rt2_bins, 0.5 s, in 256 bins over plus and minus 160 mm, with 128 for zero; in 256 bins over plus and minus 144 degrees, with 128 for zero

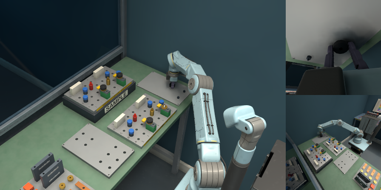R 533 -487 884, -1 -1 -100, 58 -82 0, 35. Base. Camera -135 823 2070, 42 -63 -66, -81 -58 4

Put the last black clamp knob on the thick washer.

0 114 160 157 128 128 134 161 128 128 128
